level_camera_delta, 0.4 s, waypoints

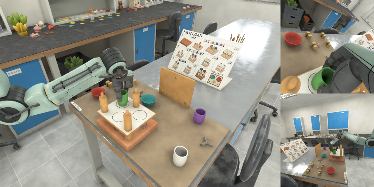R -86 488 651, 1 100 0, 18 0 98, 43, tips 19 22 149, 31 84 150, 8 84 150, -14 51 67. Base. Camera 645, 0 60 80, 100 0 0

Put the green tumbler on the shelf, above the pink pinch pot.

R500500500500500500506t500495500i500504500m500504500r500500500 B500500500
